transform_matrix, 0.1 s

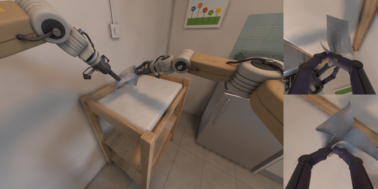R 709 -93 1106, 82 48 -33, -57 62 -54, 0, tips 0 -4 145, 0 8 147. L 596 31 1107, 51 -43 -74, 81 53 25, 0, tips 0 0 142, 0 -11 148. Head -10 33. Camera 119 -16 1305, 82 -15 -55, -17 -98 0
right matrix: 0.055 -0.573 0.817 0.709 -0.627 0.617 0.475 -0.093 -0.777 -0.539 -0.326 1.106; gripper: 0.000; thumb: 0.000 -0.004 0.145; index: 0.000 0.008 0.147
left matrix: -0.285 0.810 0.513 0.596 0.729 0.531 -0.433 0.031 -0.623 0.251 -0.741 1.107; gripper: 0.000; thumb: 0.000 0.000 0.142; index: 0.000 -0.011 0.148
head: -0.175 0.578

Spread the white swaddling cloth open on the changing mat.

right matrix: 0.056 -0.573 0.818 0.709 -0.628 0.617 0.475 -0.093 -0.776 -0.540 -0.326 1.106; thumb: 0.000 0.025 0.125; index: 0.000 -0.033 0.115
left matrix: -0.284 0.810 0.513 0.596 0.730 0.529 -0.432 0.031 -0.621 0.252 -0.742 1.107; thumb: 0.000 -0.022 0.128; index: 0.000 0.034 0.115
